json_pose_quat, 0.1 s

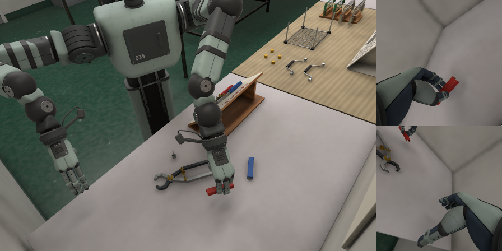R 438 -327 111, 0 -1 -100, 99 11 0, 81, tips 13 -10 103, 18 89 104, 3 89 105, -11 90 102. L 616 13 62, 5 0 -100, -99 12 -5, 10, tips 13 -29 104, 20 -52 105, 5 -52 105, -8 -36 46. Base. Camera 966 -157 675, -69 21 -69, 39 92 -11
{"right": {"position": [0.438, -0.327, 0.111], "rotation": [0.003, 0.668, 0.744, -0.005], "gripper": 0.081, "thumb": [0.013, -0.010, 0.103], "index": [0.018, 0.089, 0.104], "middle": [0.003, 0.089, 0.105], "ring": [-0.011, 0.090, 0.102]}, "left": {"position": [0.616, 0.013, 0.062], "rotation": [0.020, -0.663, 0.748, -0.014], "gripper": 0.010, "thumb": [0.013, -0.029, 0.104], "index": [0.020, -0.052, 0.105], "middle": [0.005, -0.052, 0.105], "ring": [-0.008, -0.036, 0.046]}, "base": [0.000, 0.000, 0.000]}

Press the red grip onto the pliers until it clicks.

{"right": {"position": [0.437, -0.327, 0.111]}, "left": {"position": [0.557, 0.012, 0.064], "rotation": [0.025, -0.663, 0.748, -0.018], "gripper": 0.000, "thumb": [0.016, -0.056, 0.091], "index": [0.018, -0.037, 0.099], "middle": [0.004, -0.038, 0.098]}}
